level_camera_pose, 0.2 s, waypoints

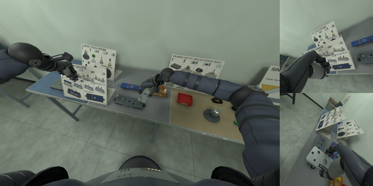R 42 503 414, 0 100 -1, -89 0 47, 52, tips 15 14 125, 24 82 125, 6 82 125, -10 42 56, -22 41 51. L -361 345 390, 0 100 0, 17 0 -98, 0, tips 15 -45 123, 24 -50 125, 6 -51 125, -10 -43 56, -22 -42 51. Base. Head 0 50. Camera 676, 0 77 64, 100 0 0
R510626353500600499411500547052t500500500i500500500m500500500r500500500l500500500 L410586348500600500517500402000t500500500i500500500m500500500r500500500l500500500 B500500500 E500500

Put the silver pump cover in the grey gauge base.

R499626357500600500428500570038t501525495i499488499m499485497l501499501 L410586347t502486494i498508497m500506497
